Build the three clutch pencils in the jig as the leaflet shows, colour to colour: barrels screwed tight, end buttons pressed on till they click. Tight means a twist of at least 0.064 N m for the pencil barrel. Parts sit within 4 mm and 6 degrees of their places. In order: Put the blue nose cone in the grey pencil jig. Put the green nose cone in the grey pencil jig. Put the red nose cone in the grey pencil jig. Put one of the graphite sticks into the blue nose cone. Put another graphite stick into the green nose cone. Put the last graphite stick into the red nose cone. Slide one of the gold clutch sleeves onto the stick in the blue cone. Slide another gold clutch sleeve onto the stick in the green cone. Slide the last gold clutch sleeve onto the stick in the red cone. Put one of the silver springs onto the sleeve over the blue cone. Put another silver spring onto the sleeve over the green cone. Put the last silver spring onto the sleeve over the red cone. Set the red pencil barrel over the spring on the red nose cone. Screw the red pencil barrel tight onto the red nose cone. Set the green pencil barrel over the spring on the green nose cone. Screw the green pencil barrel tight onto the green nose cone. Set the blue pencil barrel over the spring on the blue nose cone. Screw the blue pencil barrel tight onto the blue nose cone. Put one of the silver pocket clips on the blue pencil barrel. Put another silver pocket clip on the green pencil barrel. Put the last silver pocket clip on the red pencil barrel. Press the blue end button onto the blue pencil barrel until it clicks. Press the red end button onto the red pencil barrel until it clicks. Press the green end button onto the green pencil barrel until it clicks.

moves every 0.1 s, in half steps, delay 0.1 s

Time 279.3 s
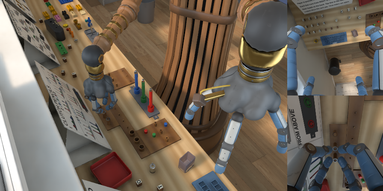C546 R454733461500600501596500472027t500477679i524500678m500524679r476500679e498637552 L555634351500600499411500546195t500610679i610500679m500390679r390500679e585594447

hold
hold
R499510503t500501500i499500500m500498499r502500499
R499524503t500503499i496500499m500495498r505500498
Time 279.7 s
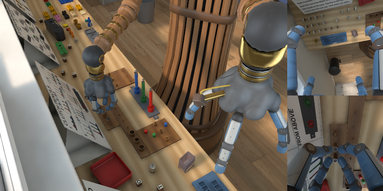C546 R454733461500600501596500472027t500477679i524500678m500524679r476500679e498637552 L555634351500600499411500546195t500610679i610500679m500390679r390500679e585594447

R499530503t500501500i499500500m500498499r502500499
R499530503t500502499i497500498m500496498r504500498
R499524503t500499501i500500501m500501501r499500501
R501516502
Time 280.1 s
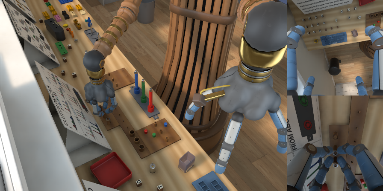C546 R453740461500600501596500472022t500479678i522500678m500520678r480500678e497636550 L555634351500600499411500546195t500610679i610500679m500390679r390500679e585594447

R501508504
hold
Rm500501500r499500500
hold
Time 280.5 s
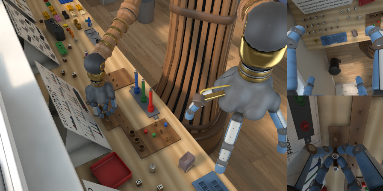C546 R453743462500600501596500472024t500478679i522500679m500521679r479500679e496636550 L555634351500600499411500546195t500610679i610500679m500390679r390500679e585594447

Rt500503500i497500500m500498500r503500500
Rt500506500i495500500m500496500r505500500
Ri495500500
Rt500505500i495500500m500495500r505500500
Rt500503498i495500498m500496498r504500498
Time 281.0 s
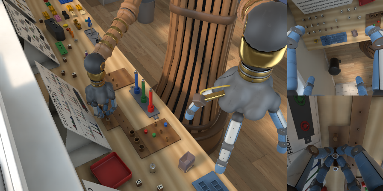C546 R453742462500600501596500472017t500482679i518500679m500519679r482500679e497636550 L555634351500600499411500546195t500610679i610500679m500390679r390500679e585594447

Rt500503498i495500497m500495498r505500498
R499496503
R499484503m500497498
R501470504
